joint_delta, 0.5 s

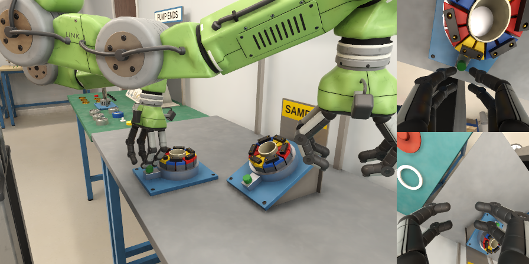R joints 45 -22 89 46 129 147 -51, 391 -464 1080, 11 8 -99, -64 77 -1, 40, tips 18 -28 131, 18 28 131, -18 27 130, -18 -27 130. L joints -41 -52 77 74 143 131 -75, 241 -2 948, -19 -7 -98, 33 -94 0, 22, tips 18 18 147, 18 -19 147, -18 -20 146, -18 19 147. Torso joints 841. Base. Camera 13 -710 1263, 46 83 -31, 87 -49 -1

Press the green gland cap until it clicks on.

R500501499500500500500499t500500500i500500500m500500500r500500500 L501513476496515476512484t500491500i500507500m500507500r500489499 B500500500
